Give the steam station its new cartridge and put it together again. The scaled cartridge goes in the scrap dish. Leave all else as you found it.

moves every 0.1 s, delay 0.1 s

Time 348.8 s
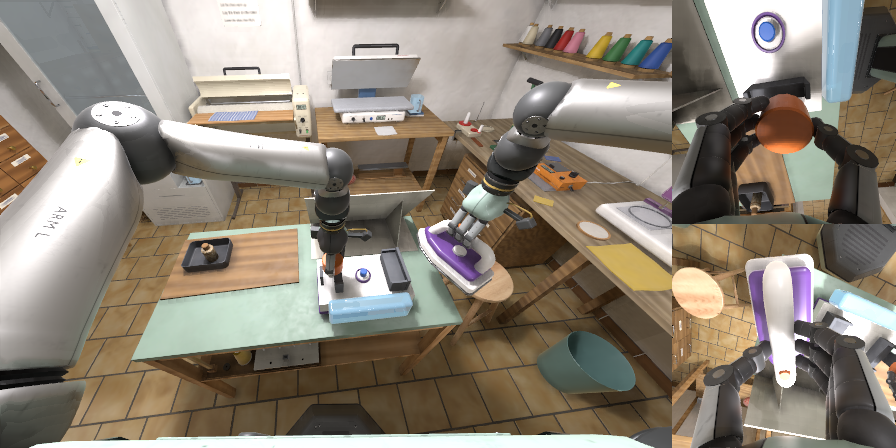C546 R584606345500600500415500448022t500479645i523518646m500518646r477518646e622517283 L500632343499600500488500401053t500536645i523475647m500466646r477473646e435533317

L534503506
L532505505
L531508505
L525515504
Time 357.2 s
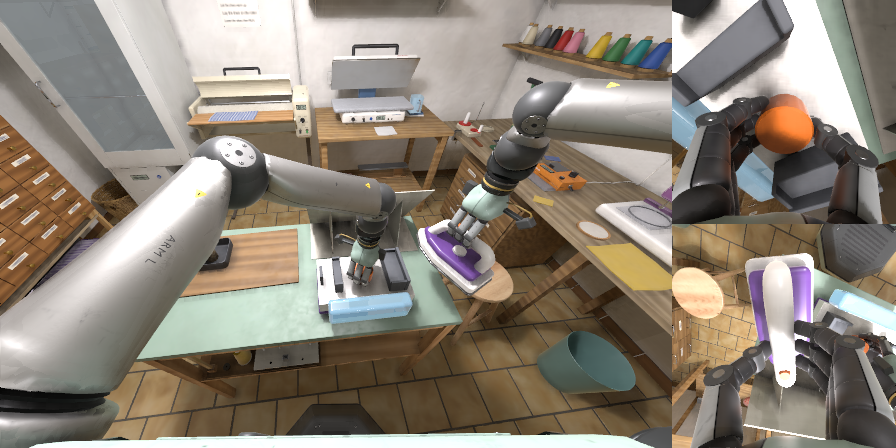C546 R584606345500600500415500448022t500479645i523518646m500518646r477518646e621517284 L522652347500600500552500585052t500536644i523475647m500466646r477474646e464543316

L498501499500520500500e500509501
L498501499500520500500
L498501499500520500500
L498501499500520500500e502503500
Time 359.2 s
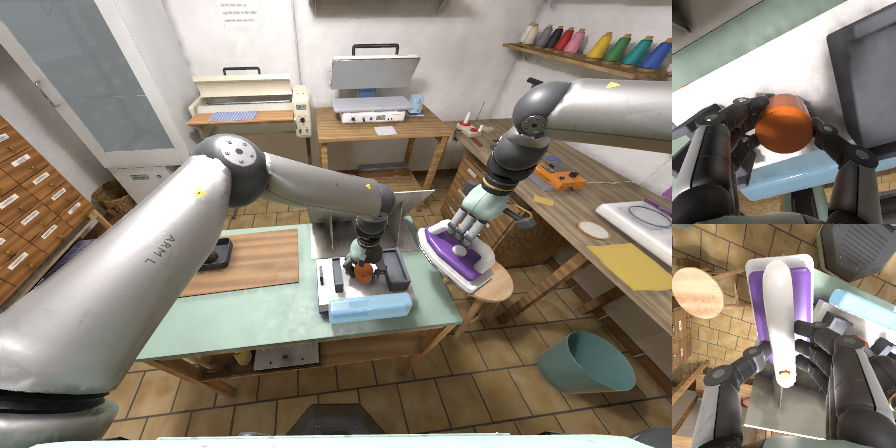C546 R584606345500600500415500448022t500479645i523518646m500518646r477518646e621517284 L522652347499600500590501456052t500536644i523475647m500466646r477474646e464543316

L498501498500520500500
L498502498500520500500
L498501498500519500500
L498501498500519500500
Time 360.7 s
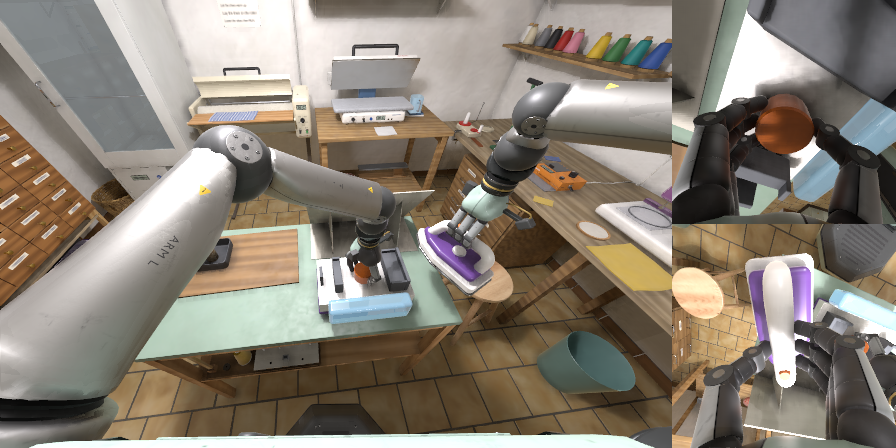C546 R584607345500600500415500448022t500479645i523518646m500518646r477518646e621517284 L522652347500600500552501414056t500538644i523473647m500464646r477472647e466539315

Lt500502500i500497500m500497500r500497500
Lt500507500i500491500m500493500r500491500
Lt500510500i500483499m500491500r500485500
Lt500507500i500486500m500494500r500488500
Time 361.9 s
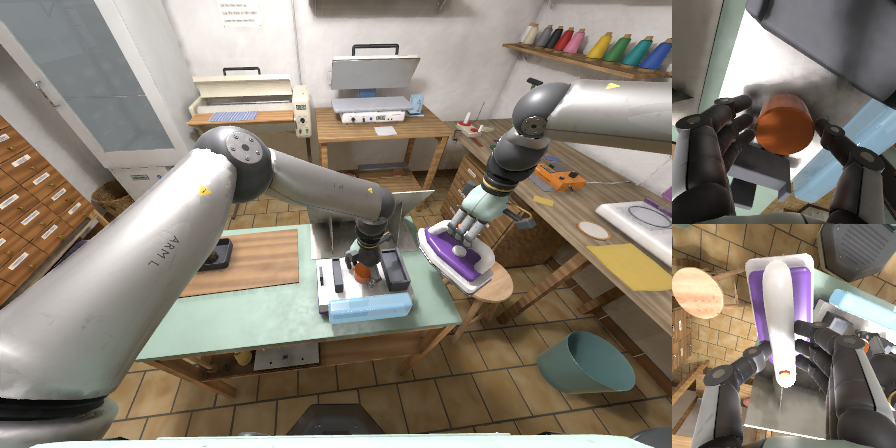C546 R584607345500600500415500448022t500479645i523518646m500518646r477518646e621517284 L522653347499600500551501414070t500545645i523457646m500457647r477457647e466539315

L499494498500494500500
L499489498500488500500
L499487499500484500500
L499488499500480499500
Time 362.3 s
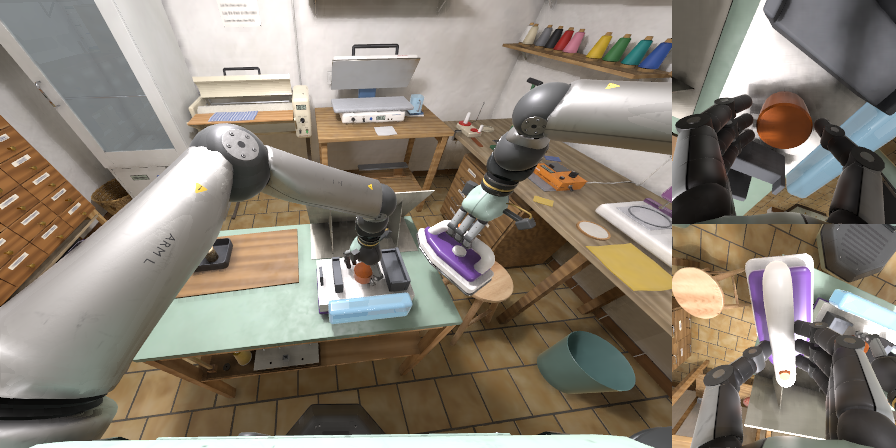C546 R584607345500600500415500448022t500479645i523518646m500518646r477518646e621517284 L522649347499600500563501423070t500545645i523457646m500457647r477457647e465538315

L499492499500469500500
L498497498500458500500
L499499498500452500500
L499500498500451500500
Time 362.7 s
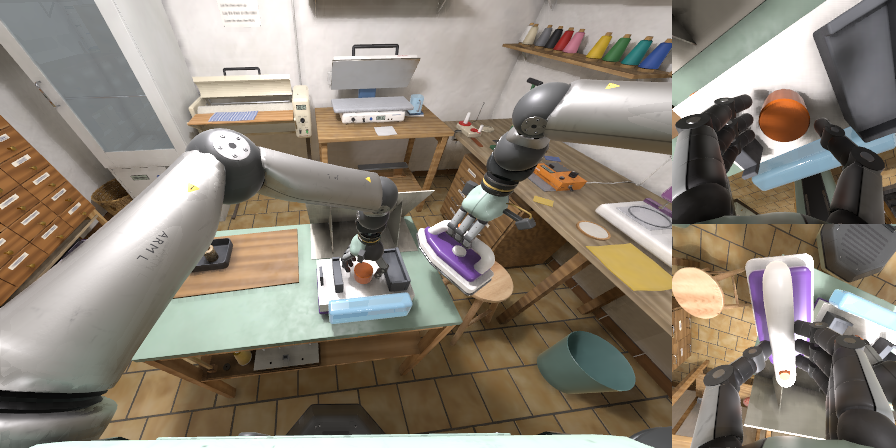C546 R584607345500600500415500448022t500479645i523518646m500518646r477518646e621517284 L522648347500600500595500470070t500545645i523457646m500457647r477457647e462542316

L499499499501451500500
L498499498501451500500
L498499498500452500500
L499499499500451500500e502510500
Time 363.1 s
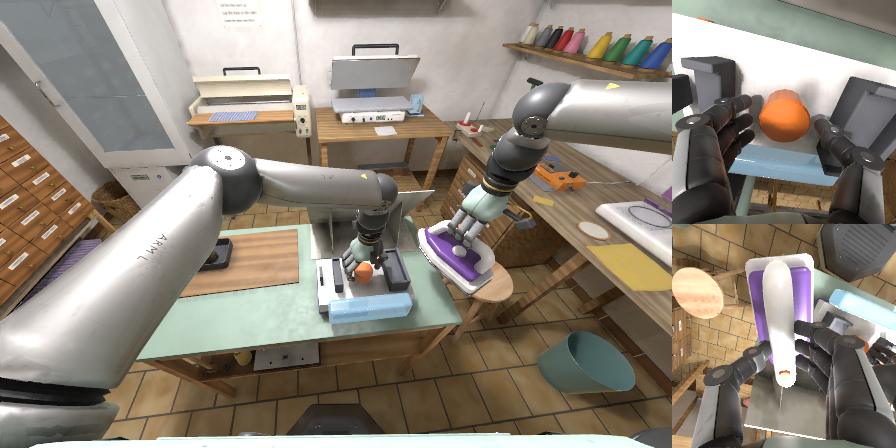C546 R584607345500600500415500448022t500479645i523518646m500518646r477518646e621517284 L522648347500600500594500534070t500545645i523457646m500457647r477457647e460547317

L499499499500452500500e504502499
L499499498500452500500e504500499
L499498498501451500500e502499500
L498499498501451500500e502502500
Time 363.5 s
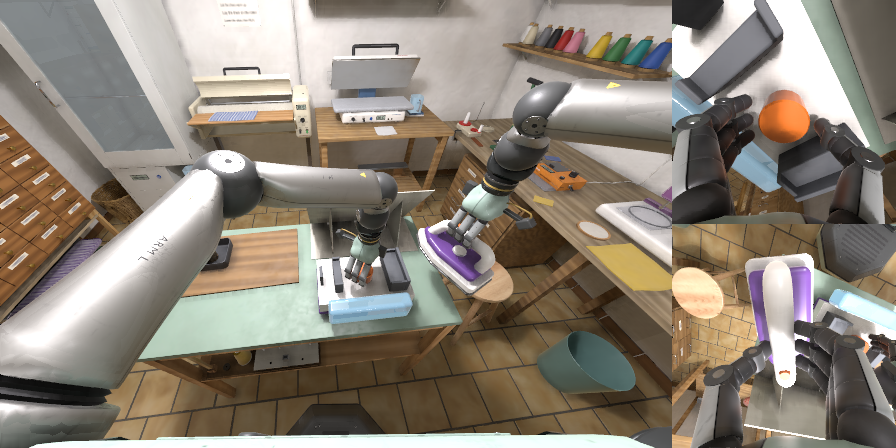C546 R584607345500600500415500448022t500479645i523518646m500518646r477518646e621517283 L522648347500600500538500592070t500545645i523457646m500457647r477457647e460548317

L498499499500452500500e503502499
L499499499500451500500e503500500
L499499498500451500500e502503500
L499497499500450500500e501501501
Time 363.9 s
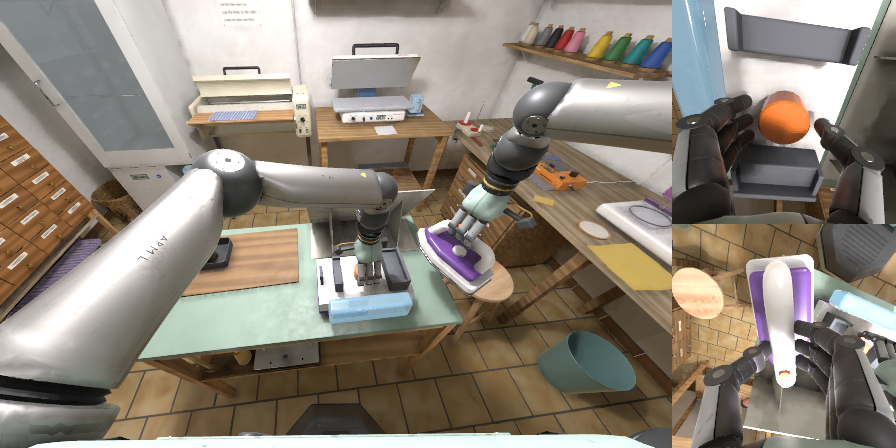C546 R584606345500600500415500448022t500479645i523518646m500518646r477518646e621517283 L522647347500600500467500594070t500545645i523457646m500457647r477457647e460548317

L498500498500451500500e501503501
L498499498500451500500e502500500
L499499498500451500500e503501500
L499498498501451500500e503502499
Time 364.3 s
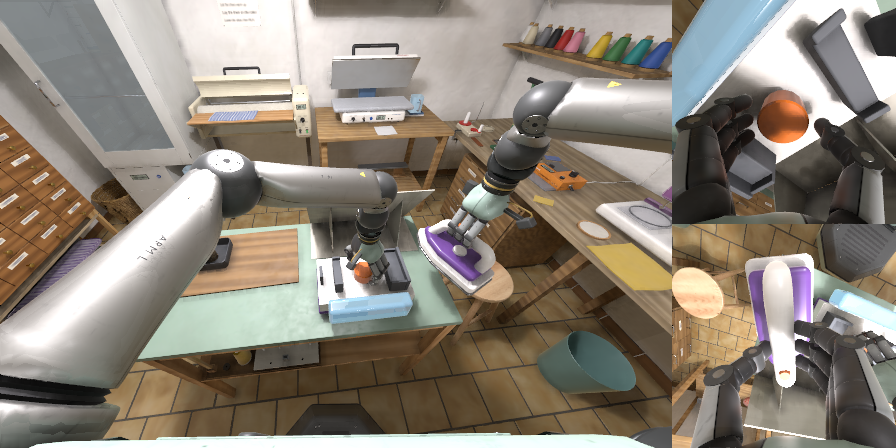C546 R584606345500600500415500448022t500479645i523518646m500518646r477518646e621517283 L522647347500600500416500555070t500545645i523457646m500457647r477457647e460548317

L499499498500452500500e504499499
L499499498500450500500
L499499499500450500500e503501500
L498499499500452500500e503499500
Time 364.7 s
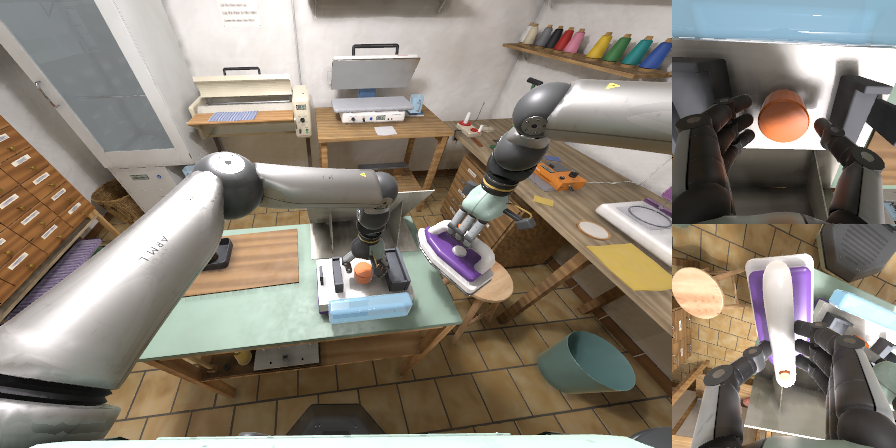C546 R584607345500600500415500448022t500479645i523518646m500518646r477518646e621517283 L522648347500600500403500476070t500545645i523457646m500457647r477457647e460549317

L498499498501451500500e503499499
L499499498501451500500e502501500
L499498499500452500500e503502500
L498499499500453499500
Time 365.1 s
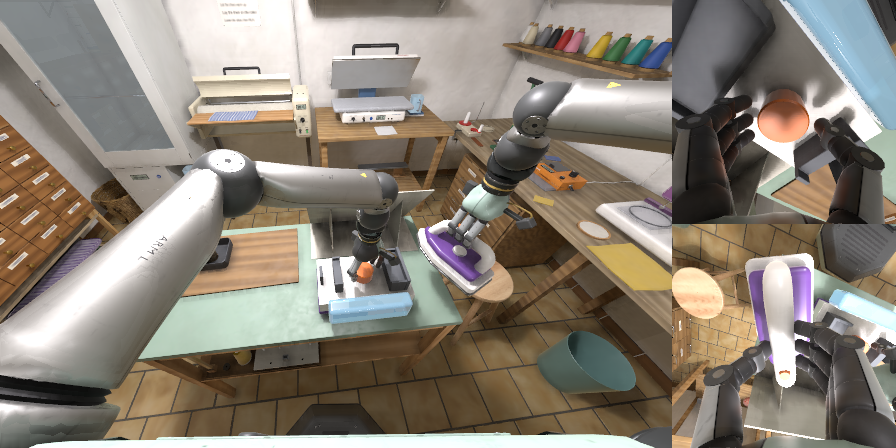C546 R584606345500600500415500448022t500479645i523518646m500518646r477518646e621517283 L522648347499600500445500417070t500545645i523457646m500457647r477457647e460549317

L498505498500464500500
L498511498500476500500
L500511498501484500500
L499508498501490500500
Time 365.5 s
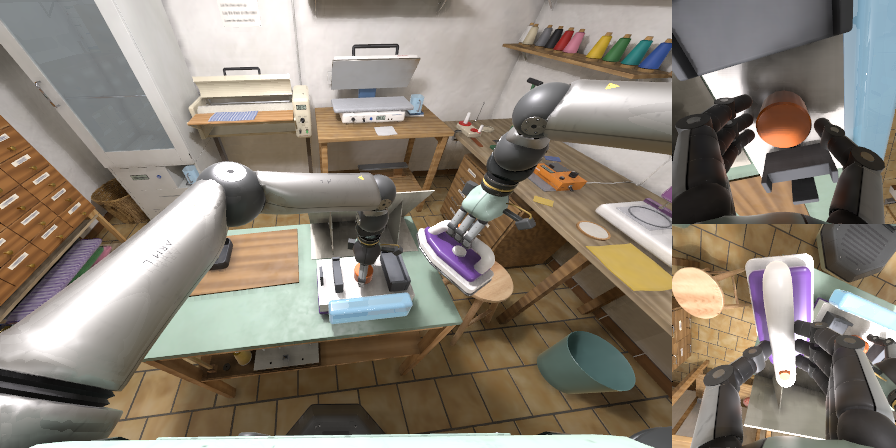C546 R584607345500600500415500448022t500479645i523518646m500518646r477518646e621517283 L522651347500600500481500402070t500545645i523457646m500457647r477457647e460553317

L499504498500495500500
hold
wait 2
Lt500496500i500504500m500504500r500504500
Lt500495500i500505500m500505500r500505500
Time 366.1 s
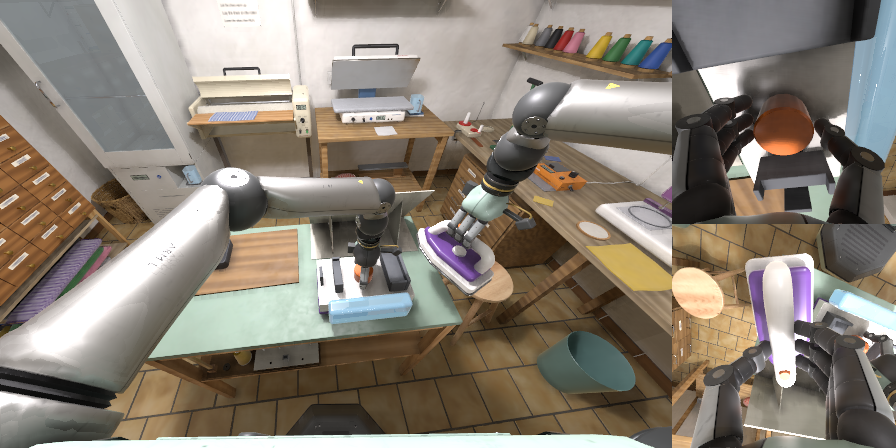C546 R584607345500600500415500448022t500479645i523518646m500518646r477518646e621517284 L522653347499600500488500401070t500545645i523457646m500457647r477457647e460556317

Lt500495500i500505500m500505500r500505500
Lt500495500i500505500m500505500r500505500
Lt500495500i500505500m500505500r500505500
Lt500495500i500505500m500505500r500505500
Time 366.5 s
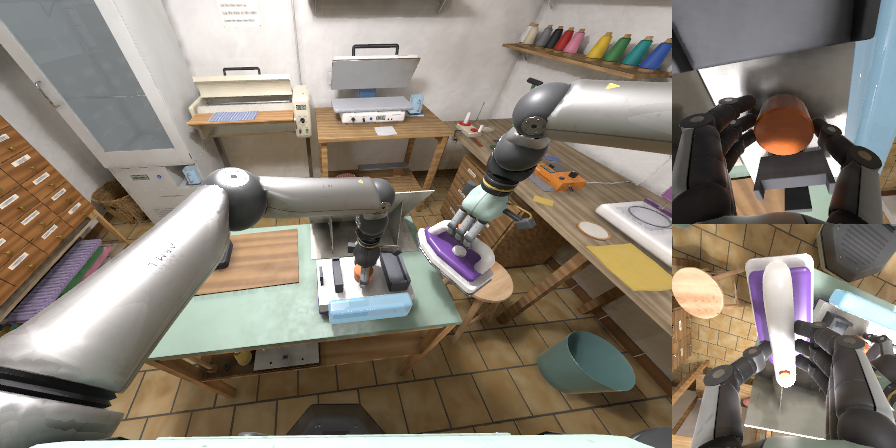C546 R584607345500600500415500448022t500479645i523518646m500518646r477518646e621517284 L522653347499600500487500401059t500539645i523462646m500463647r477463647e460556317

Lt500495500i500505500m500505500r500505500
Lt500500501i500505500m500499500r500505500
Lt500501500i500505500r500505500
Li500505500r500505500
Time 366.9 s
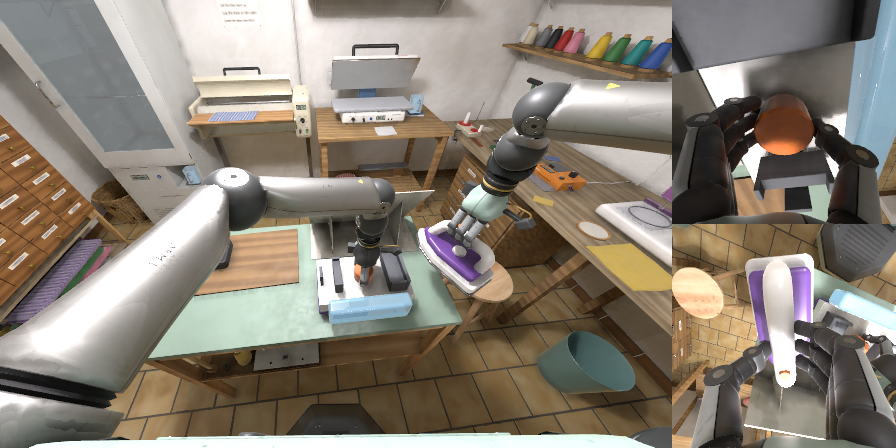C546 R584607345500600500415500448022t500479645i523518646m500518646r477518646e621517284 L522653347499600500487500401056t500538645i523468647m500464647r477469647e460556317

Li500505500r500505500
Li500505500r500505500
Li500499500r500505500
Lt500497500i500501500m500502500r500501500
Lt500490499i500504499m500505500r500504499
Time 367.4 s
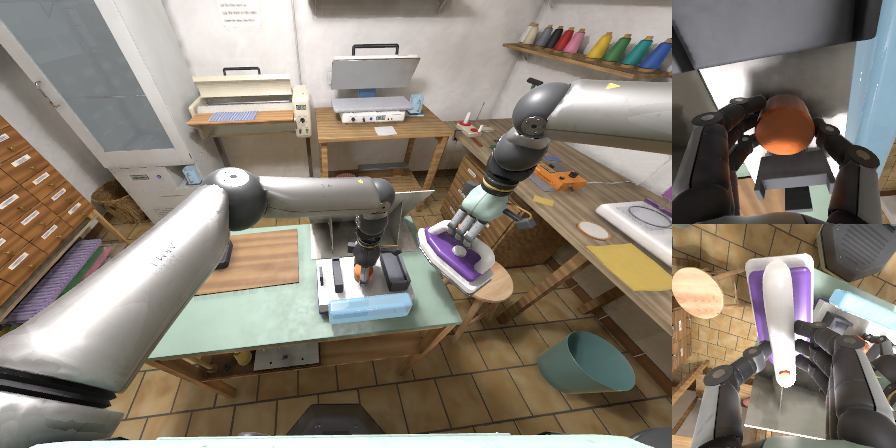C546 R584607345500600500415500448022t500479645i523518646m500518646r477518646e621517283 L522653347499600500487500401058t500539645i523471647m500463647r477473647e460556317

Lt500485497i500508498m500508499r500507498
Lt500484497i500509498m500508499r500508498
Lt500484497i500510498m500509499r500510498
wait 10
L498499498500508499500
L499499498500516499500
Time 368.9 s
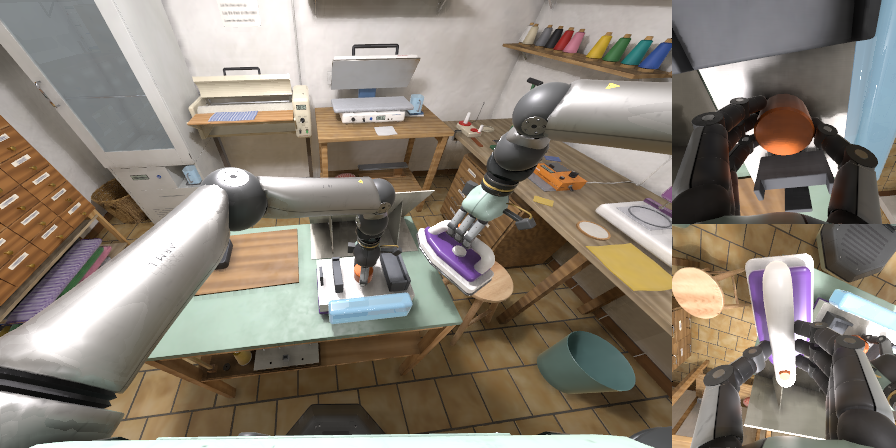C546 R584607345500600500415500448022t500479645i523518646m500518646r477518646e621517283 L522653347500600500486500401053t500536645i523472647m500465647r477474647e460555317

L499499498500519500500e506494499
L499499498500519500500
L499499498500519500500
L498499498500519500500
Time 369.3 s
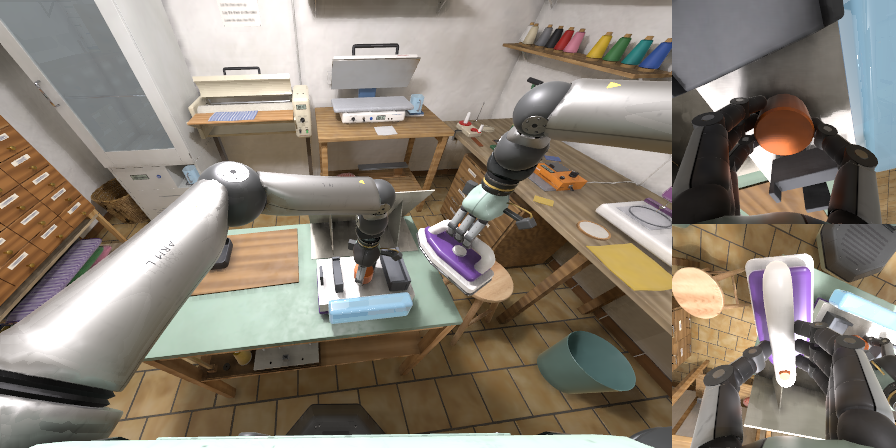C546 R584606345500600500415500448022t500479645i523518646m500518646r477518646e621517283 L522652347500600500459500409053t500536645i523472647m500465647r477474647e460552317

L498499498500519500500
L498499498500519500500
L499499498500519500500
L499499498500519500500e506494499
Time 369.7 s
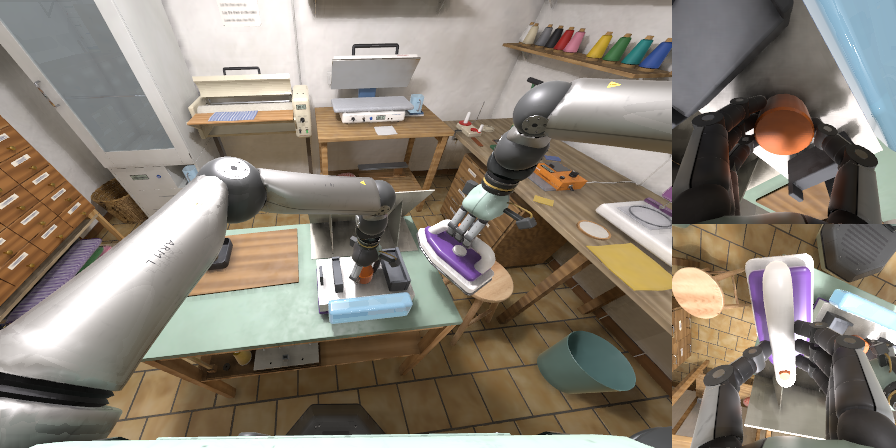C546 R584606345500600500415500448022t500479645i523518646m500518646r477518646e621517283 L522653347500600500435500424053t500536645i523472647m500465647r477474647e461550317

L498500498500520500500
L498500498500519500500
L498499498500519500500
L498499498500519500500
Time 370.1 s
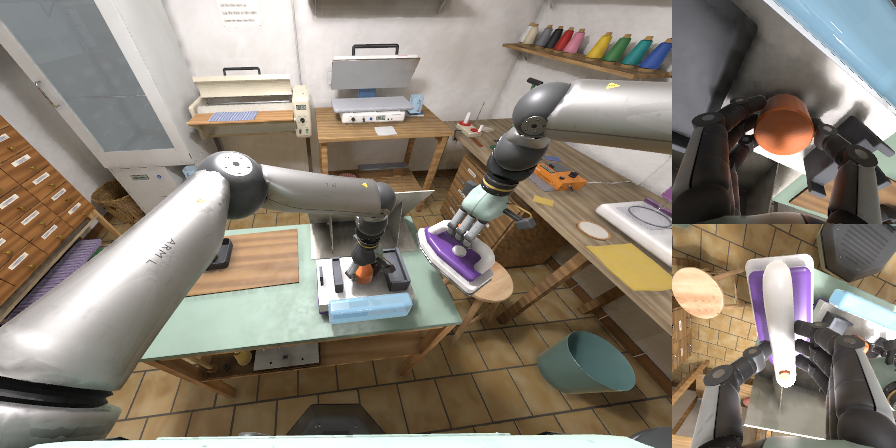C546 R584607345500600500415500448022t500479645i523518646m500518646r477518646e621517284 L522653347500600500417500444053t500536645i523472647m500465647r477474647e462548317

L498499498500519500500
L498499498500519500500
L498500498500519500500e506493498
L498500498500519500500
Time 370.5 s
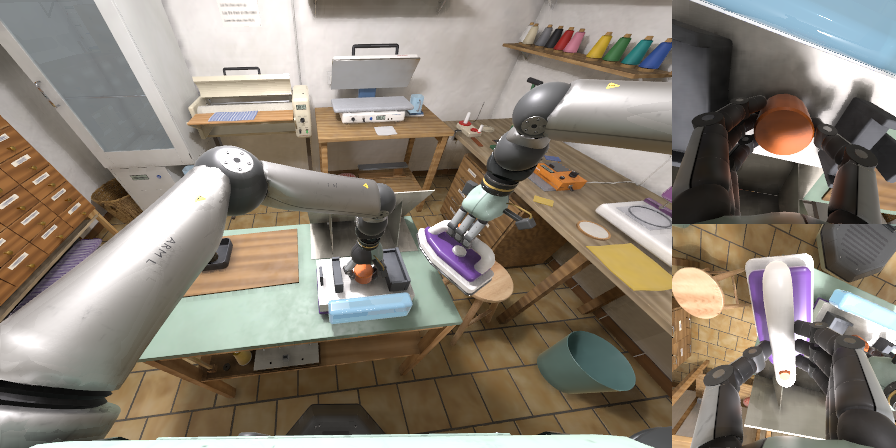C546 R584607345500600500415500448022t500479645i523518646m500518646r477518646e621517283 L522653347500600500404500473053t500536645i523472647m500465647r477474647e463545316

L498499498500519500500
L498499498500519500500e504502499
L498500498500519500500
L498500498500519500500e504502499
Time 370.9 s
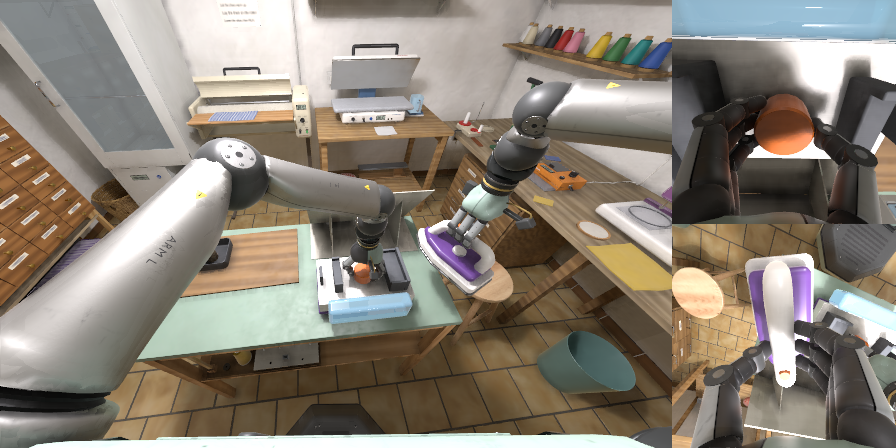C546 R584607345500600500415500448022t500479645i523518646m500518646r477518646e621517283 L522653347500600500400500498053t500536645i523472647m500465647r477474647e463544316

L498499498500519500500
L498500498500519500500e502504500
L498500498500519501500
L498500498500519501500e505503499
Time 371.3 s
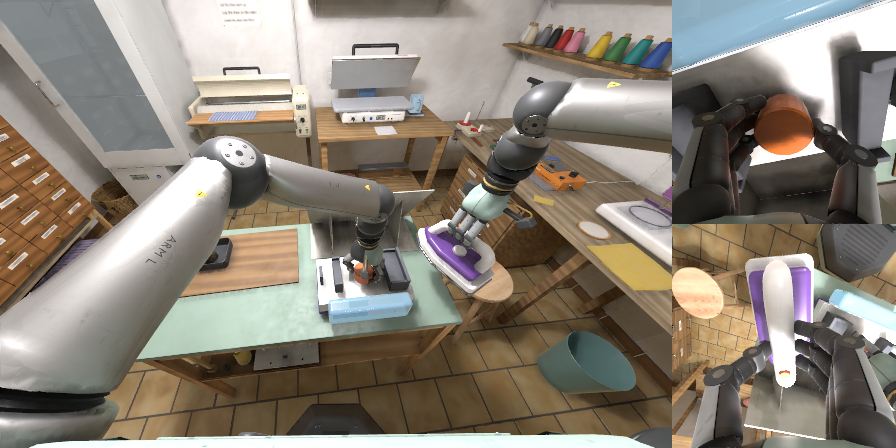C546 R584606345500600500415500448022t500479645i523518646m500518646r477518646e621517284 L522653347500600500405500531053t500536645i523472647m500465647r477474647e464543316

L498500498500519500500
L498499498500519500500e499506501
L498499498500519500500
L498500498500519500500
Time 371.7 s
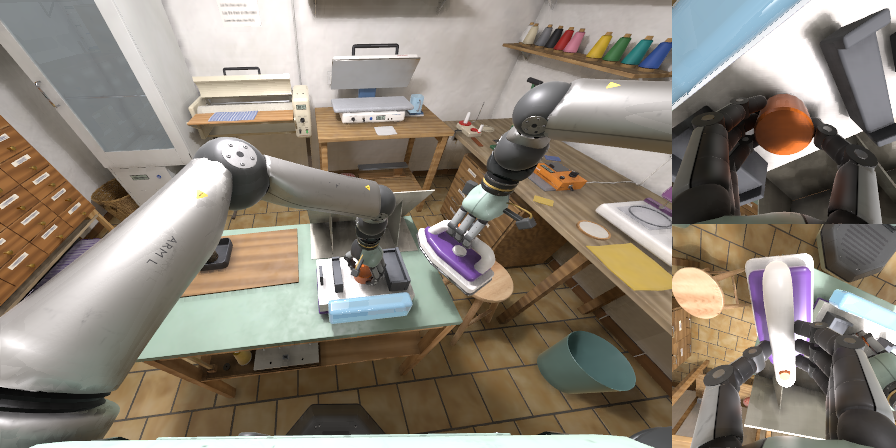C546 R584607345500600500415500448022t500479645i523518646m500518646r477518646e621517283 L523653347500600500418500557053t500536645i523472647m500465647r477474647e463544316

L498500498500519500500
L497500498500519500500e502505500
L497500498500519501500
L497500498500519501500
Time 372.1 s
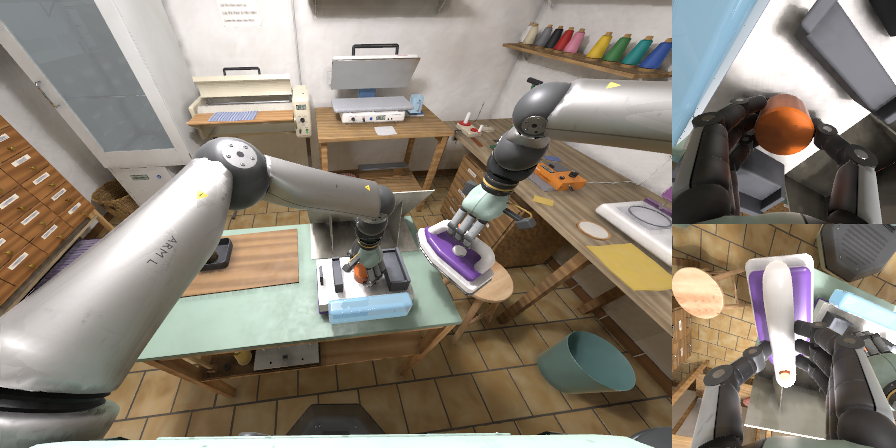C546 R584607345500600500415500448022t500479645i523518646m500518646r477518646e621517284 L523653347500600500435500576053t500536645i523472647m500465647r477474647e464544316

L497500498500519500500e501504500
L497500498500519500500
L497500498500519500500
L497500498500520500500e502505500
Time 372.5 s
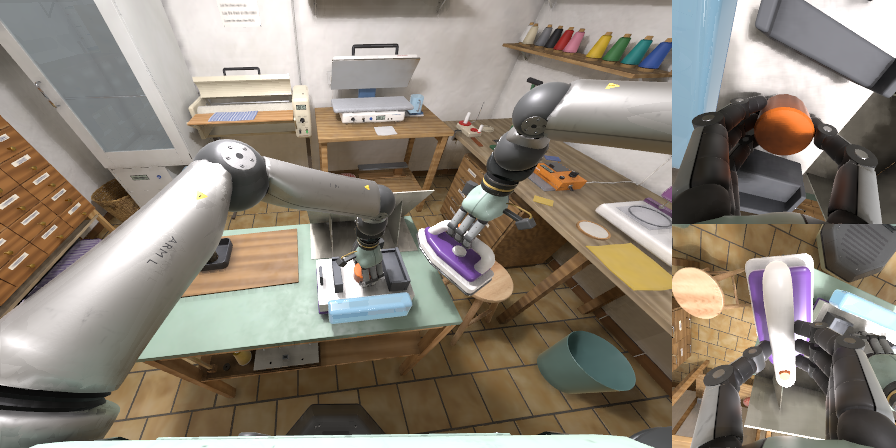C546 R584607345500600500415500448022t500479645i523518646m500518646r477518646e621517284 L523653347500600500462500593053t500536645i523472647m500465647r477474647e464543316

L497500498500519500500
L497500498500519500500
L497500498500519501500
L497500498500519501500e502504500
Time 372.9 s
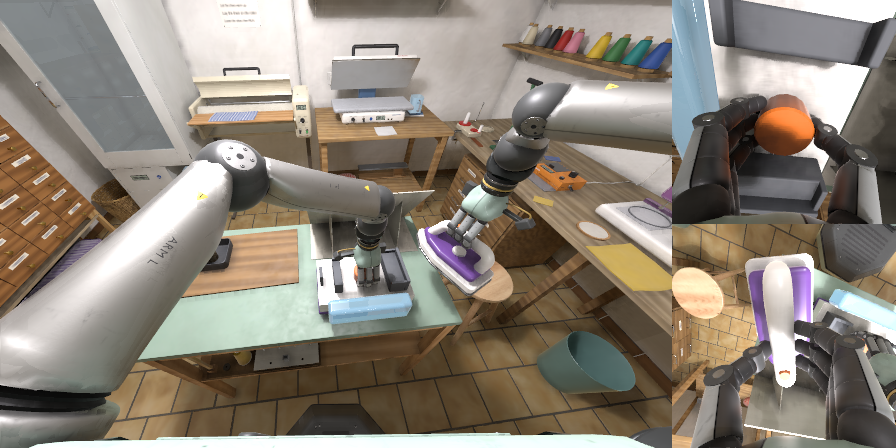C546 R584607345500600500415500448022t500479645i523518646m500518646r477518646e621517284 L523653347500600500491500600053t500536645i523472647m500465647r477474647e464543316

L497500499500519500500
L497500499500519500500e501504500
L497500499501519500500
L497500499500518500500e502506500
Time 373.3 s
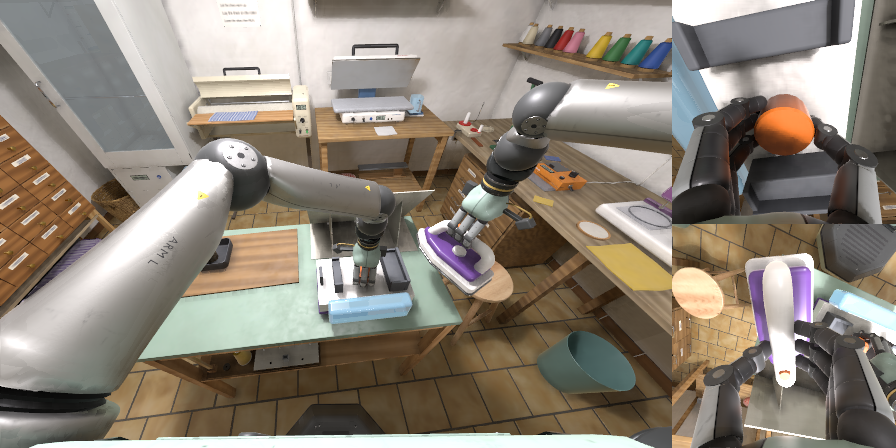C546 R584607345500600500415500448022t500479645i523518646m500518646r477518646e621517284 L522653347500600500516500599053t500536645i523473647m500465647r477474647e464544316

L497500499500511500500
hold
hold
hold
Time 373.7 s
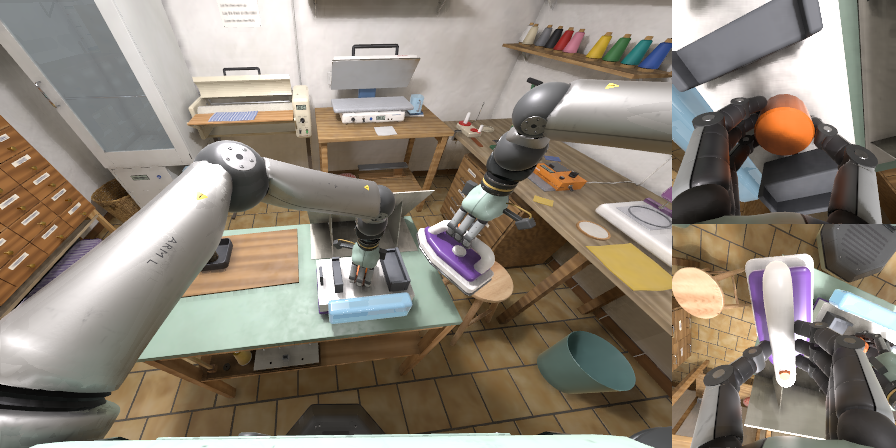C546 R584607345500600500415500448022t500479645i523518646m500518646r477518646e621517284 L522653347500600500533500594053t500536645i523473647m500465647r477474647e463545316

L497500499500507501500
L497500499500514501500
L497500499500516500500
L497500499500516500500e501503500
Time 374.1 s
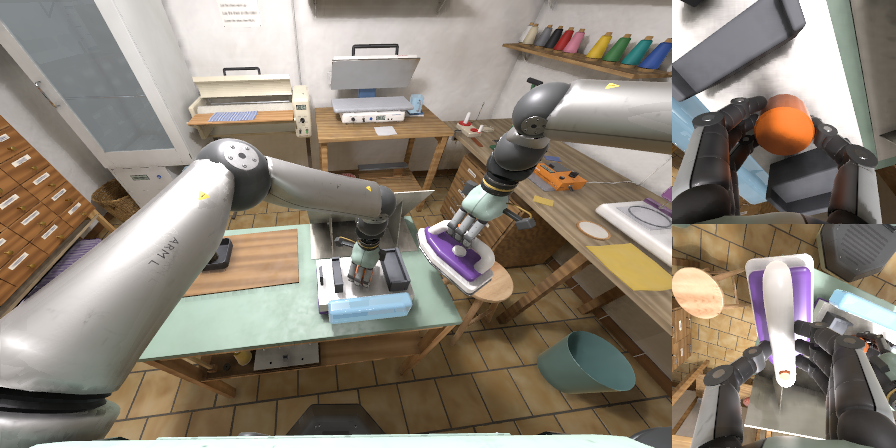C546 R584607345500600500415500448022t500479645i523518646m500518646r477518646e621517284 L522653347500600500548501588053t500536645i523473647m500465647r477474647e464543316

L497500499501516500500e499507501
L497500499501516500500
L497500499500516500500
L498500499500516500500e504502499
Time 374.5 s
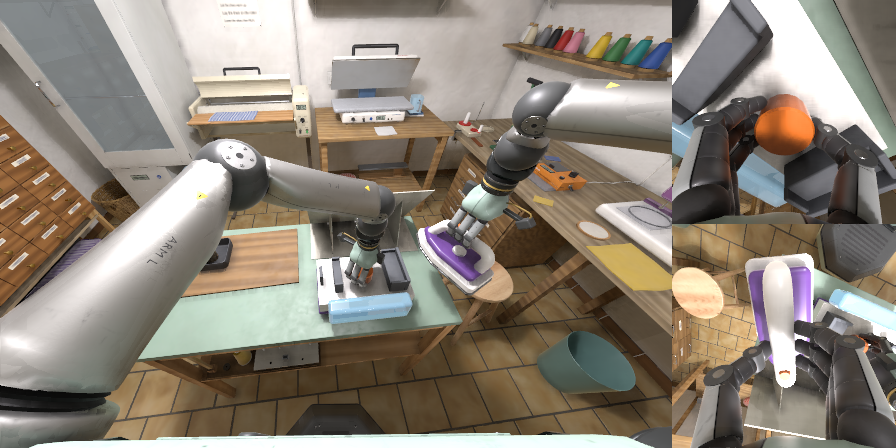C546 R584607345500600500415500448022t500479645i523518646m500518646r477518646e621517284 L522653347500600500566500575053t500536645i523473647m500465647r477474647e464544316

L498500499500516500500e502506500
L497500499500516500500
L497500499500517500500
L498500499501516500500e504503499
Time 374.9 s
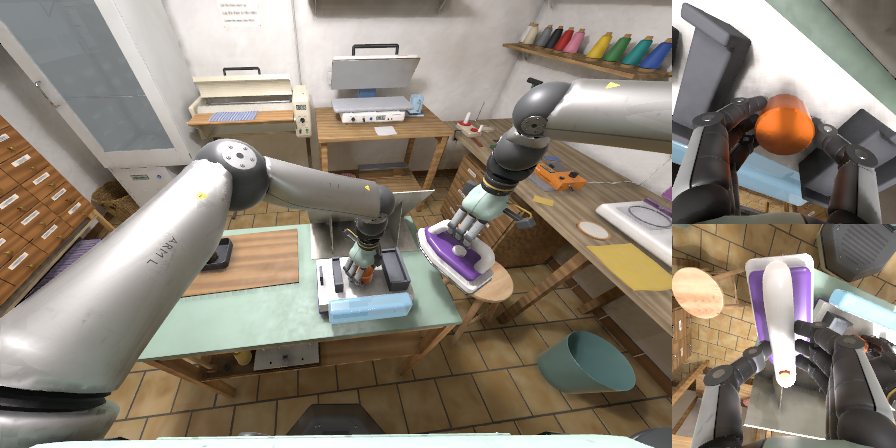C546 R584607345500600500415500448022t500479645i523518646m500518646r477518646e621517284 L522653347500600500584500554053t500536645i523473647m500465647r477474647e464543316

L498500499501509500500
L498500499500503500500
hold
hold
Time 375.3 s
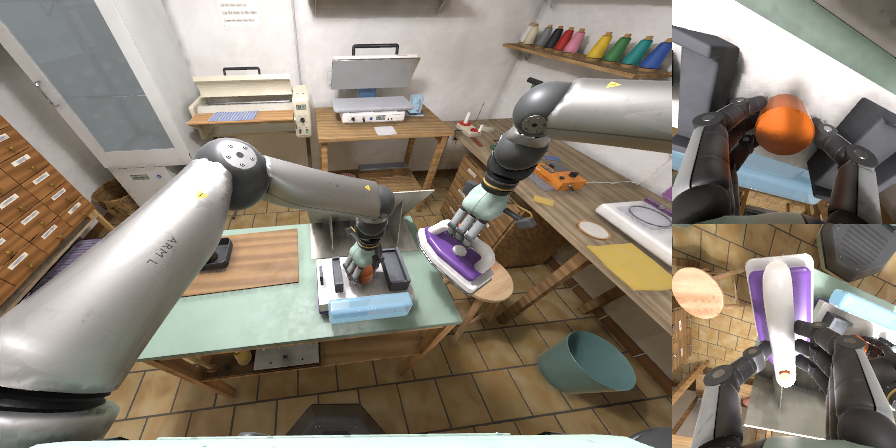C546 R584606345500600500415500448022t500479645i523518646m500518646r477518646e621517284 L522653347500600500589500546053t500536645i523473647m500465647r477474647e464544316

L498500499500506500500
L498500499500513500500e502504500
L498500499501516500500
L498500499501516500500e502503500
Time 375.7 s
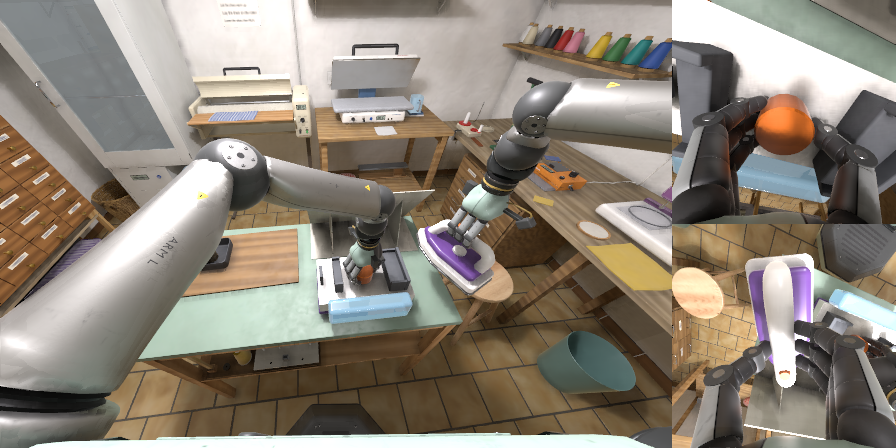C546 R584607345500600500415500448022t500479645i523518646m500518646r477518646e621517284 L522653347500600500595500532053t500536645i523473647m500465647r477474647e464544316

L498500499500517500500
L498500499500517500500e504504499
L498500499500516500500e502505500
L498500499500516500500
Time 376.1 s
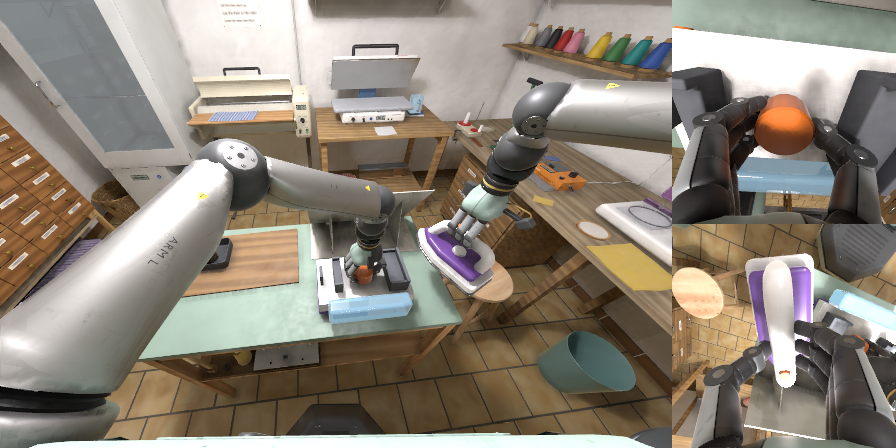C546 R584607345500600500415500448022t500479645i523518646m500518646r477518646e621517284 L522653347500600500600500507053t500536645i523473647m500465647r477474647e464544316

L498500499501516500500i500508499m500508498r500509497
L498500499501516500500
L498500499500517500500e502505500
L499500499500515500500
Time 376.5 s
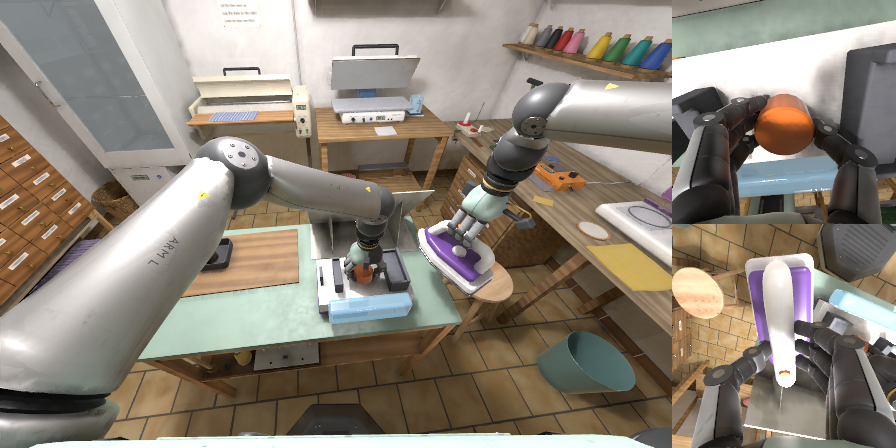C546 R584607345500600500415500448022t500479645i523518646m500518646r477518646e621517284 L522654347500600500599500485053t500536645i523473647m500466646r477474647e464543316

L498500499500510500500e502507500
hold
hold
hold
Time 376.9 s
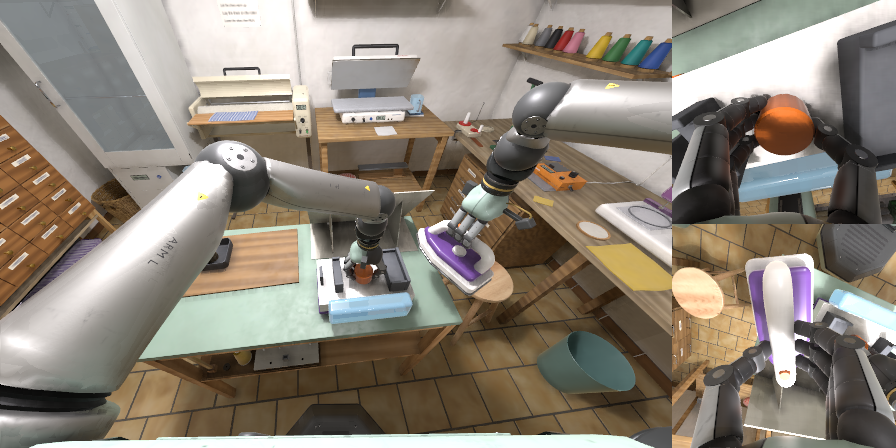C546 R584607345500600500415500448022t500479645i523518646m500518646r477518646e621517284 L522653347500600500596500473053t500536645i523473647m500466646r477474646e464545316

L499500499500506500500
L498500499500513500500
L499500499500516500500e504502499
L499500499501517500500
